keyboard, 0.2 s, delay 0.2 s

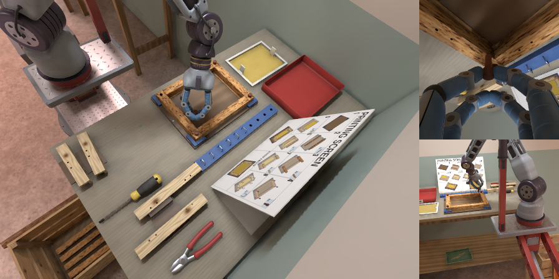R 10 576 365, -4 86 -51, 100 1 -7, 9, tips 18 -13 145, 18 12 146, -18 5 145, -18 -5 145. Base. Camera 1505, 9 90 43, 100 -10 0

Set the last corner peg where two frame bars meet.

> a22 w19 e6 x9
